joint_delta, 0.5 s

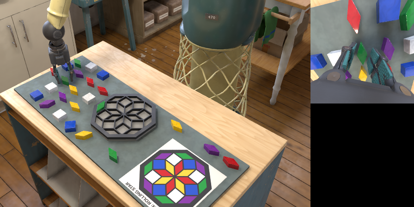R joints 140 20 -26 111 6 -26 -74, 591 -562 43, -1 0 -100, -58 81 1, 42. Torso joints 655. Base. Camera 1649 229 987, -71 -25 -66, -32 95 -1

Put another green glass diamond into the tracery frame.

R500500500500500500500477 B500500500
